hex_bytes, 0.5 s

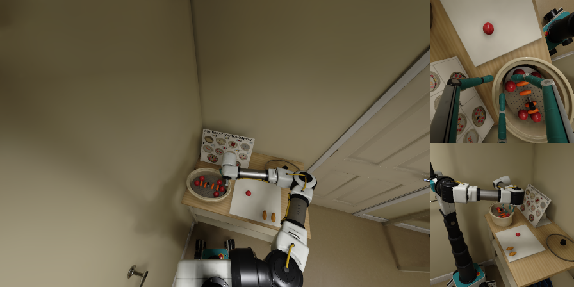R 83 1022 469, 3 100 9, -93 6 -37, 48, tips 0 -31 199, 27 15 199, -26 15 200. Base. Camera 1195, 0 79 61, 100 0 0

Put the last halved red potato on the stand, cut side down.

AB04119D47B5895C60B8B800800800800800800800800800800800800
